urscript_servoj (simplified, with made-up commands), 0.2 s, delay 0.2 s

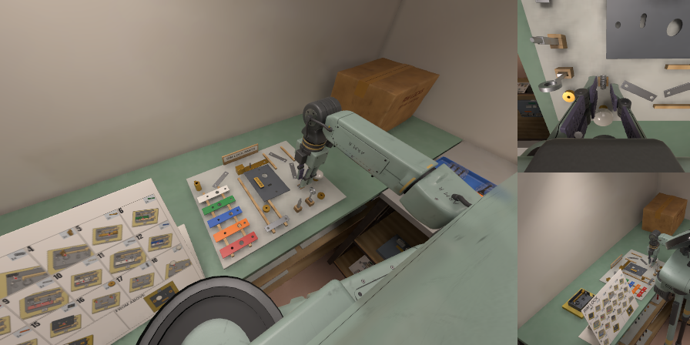R joints 108 98 -86 108 -81 91 90, 508 -381 55, 1 1 -100, 100 0 1, 22. Torso joints 617. Base. Head -30 48. Camera 224 -40 545, 58 -34 -74, -50 -87 0
servoj([1.8920, 1.7065, -1.4995, 1.8911, -1.4146, 1.5896, 1.5780])
rq_move(209)
set_torso([0.617])
set_base([0.000, 0.000, 0.0000])
set_head([-0.5241, 0.8364])

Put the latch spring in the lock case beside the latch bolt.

servoj([1.8931, 1.6927, -1.5224, 1.8988, -1.4364, 1.5725, 1.5800])
